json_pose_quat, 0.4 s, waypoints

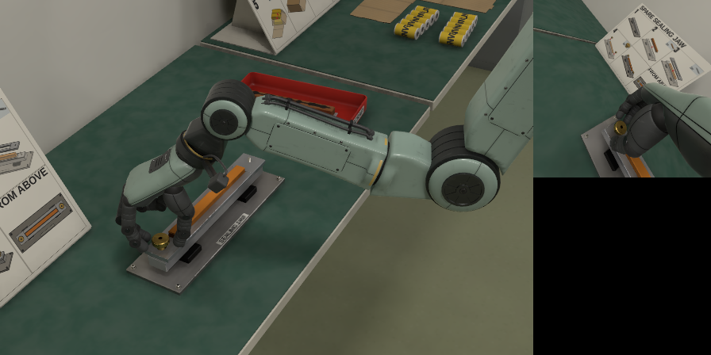R 540 403 924, 1 0 -100, 70 72 0, 37, tips 19 28 149, 31 85 150, 8 84 150, -13 49 80. Camera -263 871 1737, 60 -52 -61, -68 -74 -4
{"arm": {"position": [0.540, 0.403, 0.924], "rotation": [0.004, 0.377, 0.926, -0.001], "gripper": 0.037, "thumb": [0.019, 0.028, 0.149], "index": [0.031, 0.085, 0.150], "middle": [0.008, 0.084, 0.150], "ring": [-0.013, 0.049, 0.080]}}

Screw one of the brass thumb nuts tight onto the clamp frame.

{"arm": {"position": [0.541, 0.402, 0.923], "rotation": [0.002, 0.203, 0.979, 0.001], "gripper": 0.036, "thumb": [0.019, 0.029, 0.149], "index": [0.031, 0.084, 0.150]}}
